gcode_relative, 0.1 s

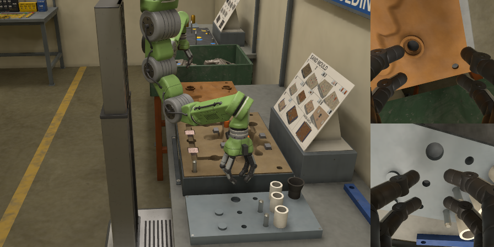R 325 -527 139, 2 -9 -100, 96 28 0, 26, tips 18 -21 146, 18 21 146, -18 21 147, -18 -22 146. L 202 560 195, 0 0 -100, -95 32 0, 63, tips 18 39 147, 18 -39 147, -18 -39 147, -18 39 147. Base. Camera 66 -1657 891, 6 90 -43, 100 -7 0

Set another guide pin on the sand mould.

T1 G91 G1 X4.2 Y-4.5 Z-0.8 A0.3 B0.1 C-4.0 S26.5
